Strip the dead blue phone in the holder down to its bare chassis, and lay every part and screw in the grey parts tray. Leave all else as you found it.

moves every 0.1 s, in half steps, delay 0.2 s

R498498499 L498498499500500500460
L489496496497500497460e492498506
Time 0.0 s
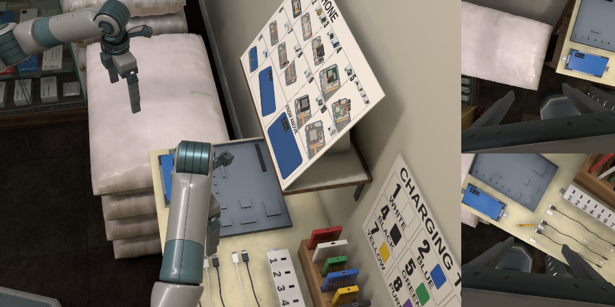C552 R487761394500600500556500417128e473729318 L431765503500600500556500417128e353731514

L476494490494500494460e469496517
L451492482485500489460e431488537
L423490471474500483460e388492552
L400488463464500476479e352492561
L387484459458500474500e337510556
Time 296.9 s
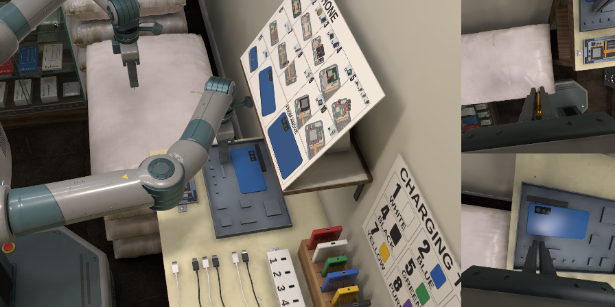C552 R504805480507599491520489403007e467733406 L433774526500600500523500403010e380725588

R482464496503498499500
R454450493506498496500
R421450489508498494500
R393460486511500493500
R375474483511500493500
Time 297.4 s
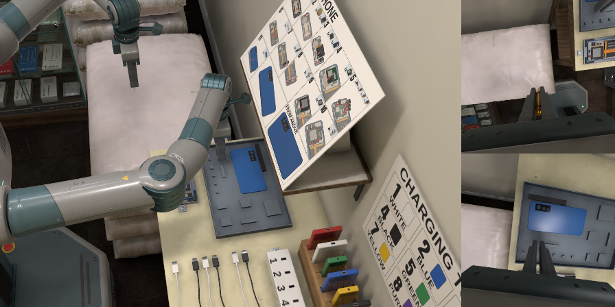C552 R501802479508599492521490403007e468731404 L433774526500600500523500403010e380725588

R365488481511500493500
R362496478510498495500
R366498480510498495500e505516472
R378500479508498496500
R408506485507500498500
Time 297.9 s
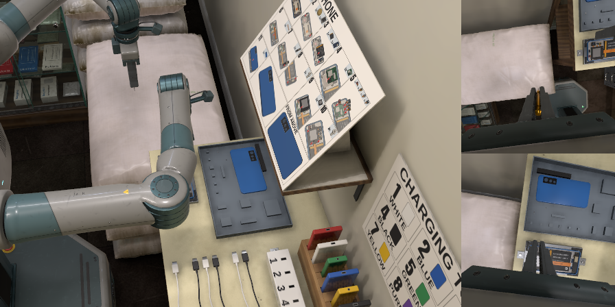C552 R476797477515599500521497402007e471728393 L433774526500600500523500403010e380726588

R440512491504500499500
R468512494
hold
R492502498
R497500497500500500500
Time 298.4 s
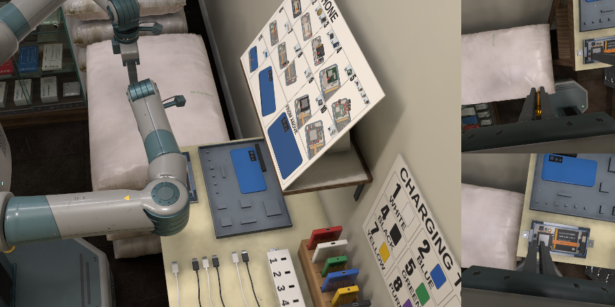C552 R462798475517598504521500402007e471731390 L433774526500600500523500403010e380726588

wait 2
R499504497
R498510499
R498514499
R498516499
R498512499
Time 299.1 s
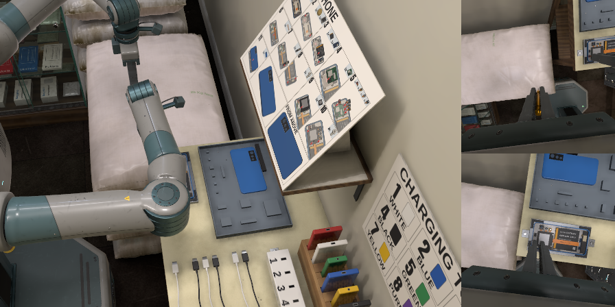C552 R461799475517598504521500402007e471732390 L433774526500600500523500403010e380726588

R496510499
hold
hold
hold
R499498497500500500503
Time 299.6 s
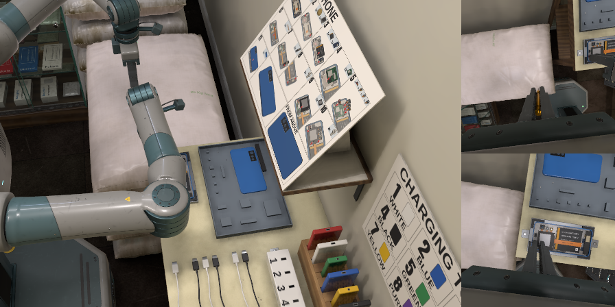C552 R461802475517598503521500402007e471734390 L433774526500600500523500403010e380726588

R499498497500500500503
R499498497500500500497
hold
hold
hold
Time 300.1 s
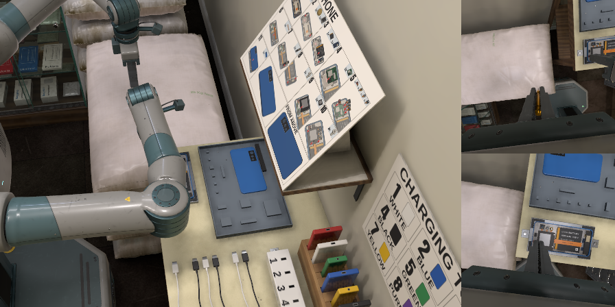C552 R461802475517599503521500402003e471734390 L433774526500600500523500403010e380726588

hold
R499498497500500500506
hold
hold
hold
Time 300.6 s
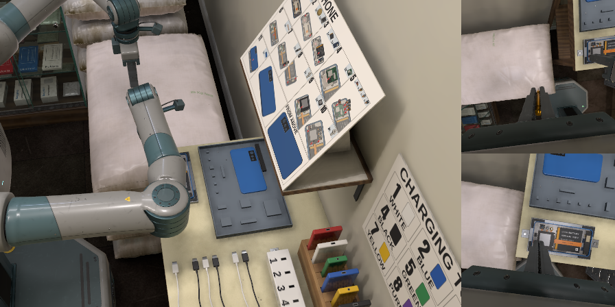C552 R461802475517599503521500402006e471734390 L433774526500600500523500403010e380726588

hold
hold
R499500497501500498503
R499500497501500498503
hold
R499500497500500500496
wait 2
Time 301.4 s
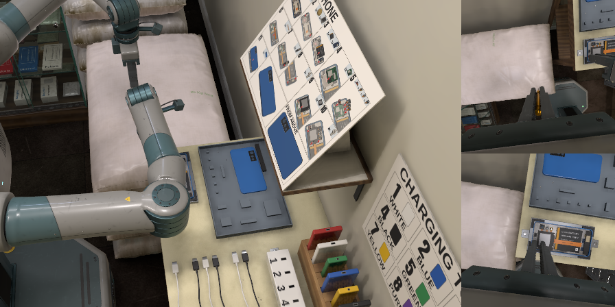C552 R461802475518598503521500402003e471734390 L433774526500600500523500403010e380726588

hold
hold
R499498497500500500506
hold
hold
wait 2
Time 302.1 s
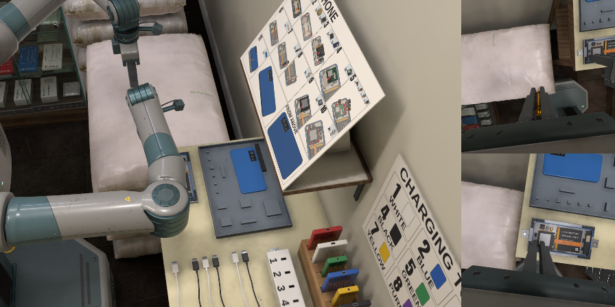C552 R461802475517598503521499402007e471734390 L433774526500600500523500403010e380726588

hold
R499500497502500501503
R499500497502500501503
R499498497500500500496
hold
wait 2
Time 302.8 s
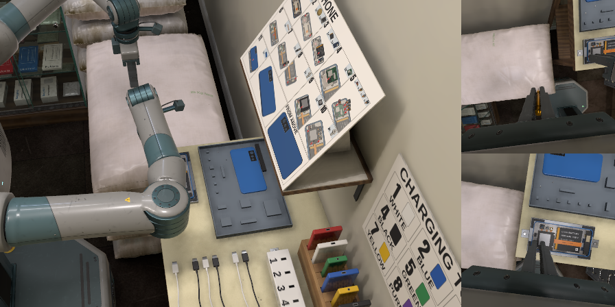C552 R461802475517599504521500402003e471734390 L433774526500600500523500403010e380726588

hold
hold
R500500500502500501506
hold
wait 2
R499498497
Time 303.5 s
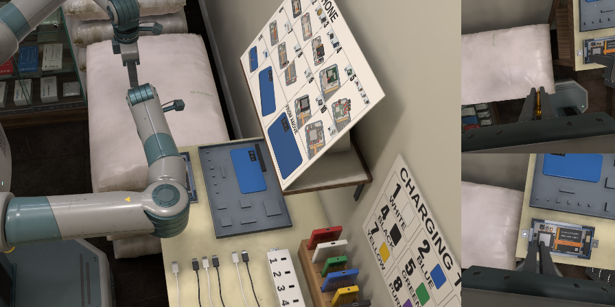C552 R461802475517599504521500402007e471734390 L433774526500600500523500403010e380726588

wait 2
R499498497501500498503
R499498497501500498503
R499500497500500500496
R499500497500500500500
hold
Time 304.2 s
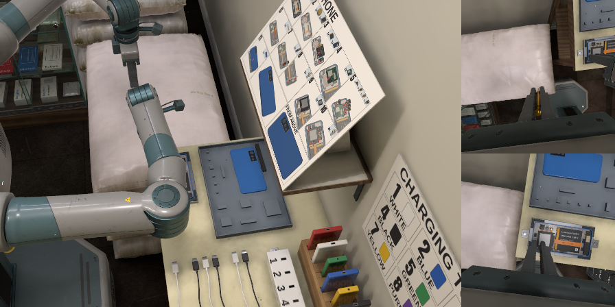C552 R461802475517598504521500402003e471734390 L433774526500600500523500403010e380726588

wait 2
R498498499
R498496499
hold
R499494497
R499492497
R501490498
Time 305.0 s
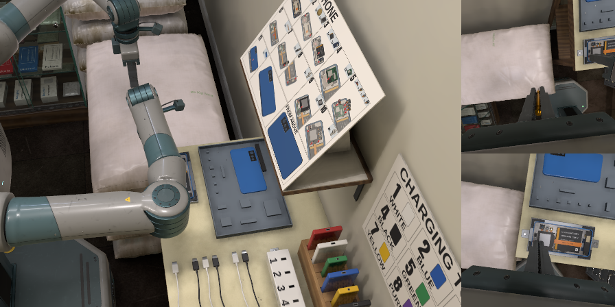C552 R461802475517598504521500402003e471734390 L433774526500600500523500403010e380726588

R501488498
R499488497
hold
hold
hold
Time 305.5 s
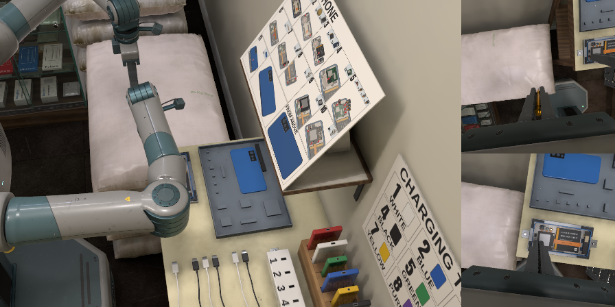C552 R461801475517598504521500402003e471733390 L433774526500600500523500403010e380726588

hold
R518490504
R539484510
R572482523
R597488532
R619492536
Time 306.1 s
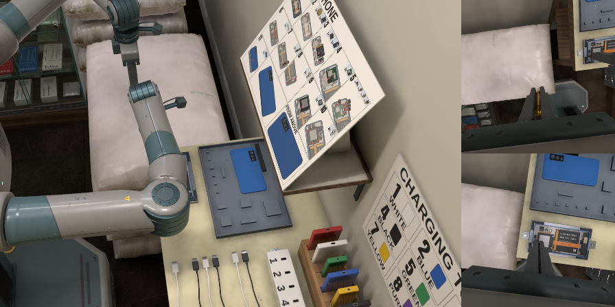C552 R463799476517598504521500402003e471732390 L433774526500600500523500403010e380726588

R629496536
R634498533
R631502532
R611516528
R583530523
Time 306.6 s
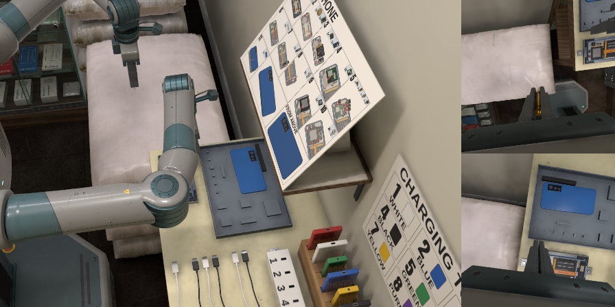C552 R485798482516599503521500402003e470730395 L433774526500600500523500403010e380726588

R550536514
R523532507
R508522502
R500512500
hold
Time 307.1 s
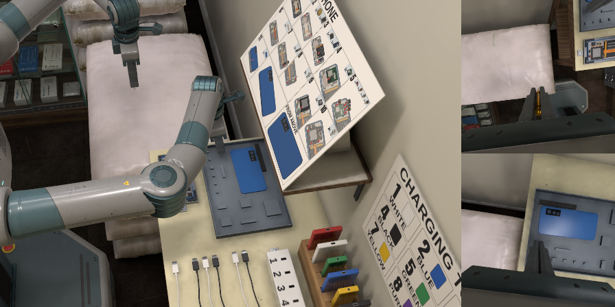C552 R501803487516599504521500402003e468733402 L433774526500600500523500403010e380726588

R499500497501500498506
hold
hold
hold
hold
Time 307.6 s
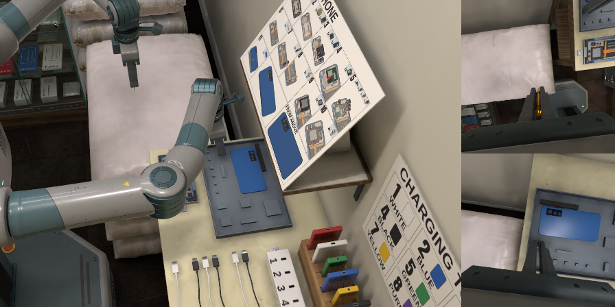C552 R502805487517598504521500402007e468734402 L433774526500600500523500403010e380726588

hold
hold
R493482496
R484464491
R459452476
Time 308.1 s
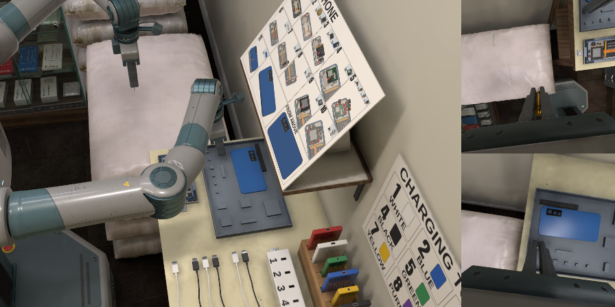C552 R502805487517598504521500402007e468734402 L433774526500600500523500403010e380726588

R433452461
R407468444
R391482433499500502500
R383492426
R379496425
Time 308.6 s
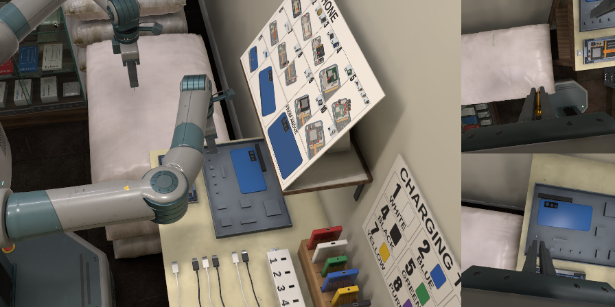C552 R493798483518598504521500402007e470730395 L433774526500600500523500403010e380726588

R386500429
R396502437
R422508454
R451514469
R474512483
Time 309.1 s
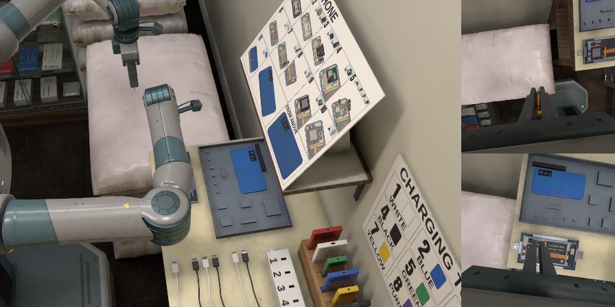C552 R472797470518598504522500402007e472729383 L433774526500600500523500403010e380726589

R488508492 L499498497
hold
hold
hold
hold
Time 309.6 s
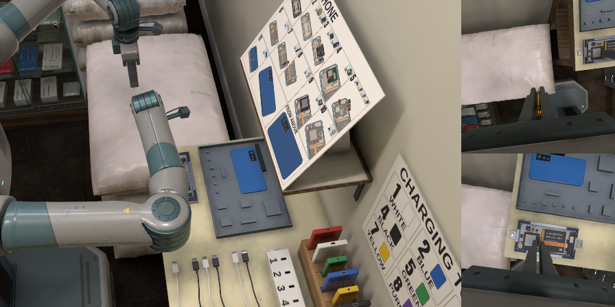C552 R465799466517598504521500402007e472731381 L433774526500600500523500403010e380726588

R498504499
R498510499
R496514499
R497512497
R499510497
R499506496
hold
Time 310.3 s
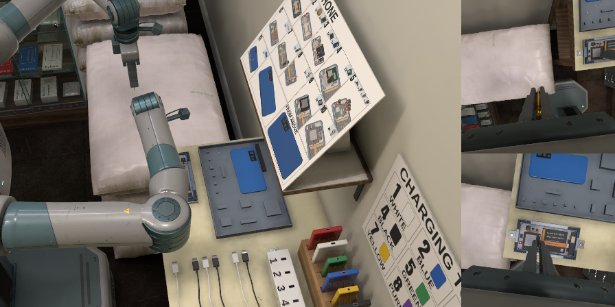C552 R465801466517599504521500402007e472732381 L433774526500600500523500403010e380726588

hold
hold
R499500497500500500503
R499498497500500500503
R499498497500500500497
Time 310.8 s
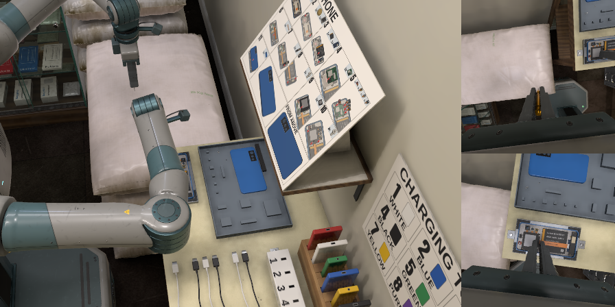C552 R465802466517598504521500402007e472733381 L433774525500600500523500403010e380726588

hold
hold
hold
R498498499
hold
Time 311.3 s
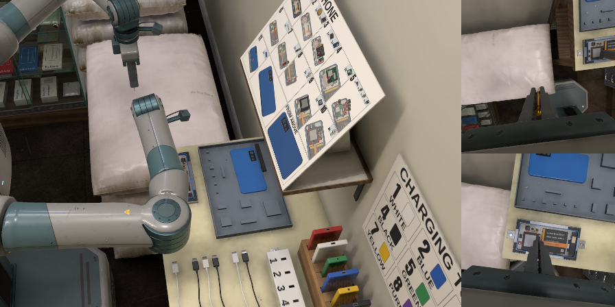C552 R465802466517599504521500402003e472733381 L433774526500600500523500403010e380726588

hold
hold
R499498497500500500506
hold
hold
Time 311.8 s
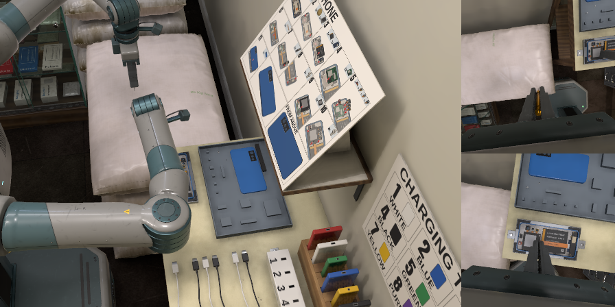C552 R465802466517599503521500402003e472733381 L433774526500600500523500403010e380726588

hold
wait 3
R497498497501500498503
R497500497501500498503
R499500497500500500495
hold
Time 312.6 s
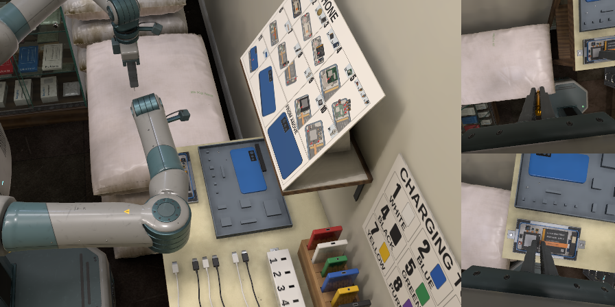C552 R465802466517598503522500402011e472733381 L433774526500600500523500403010e380726588

R499498497
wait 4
R499496497
R499494497
R501492498
R501490498
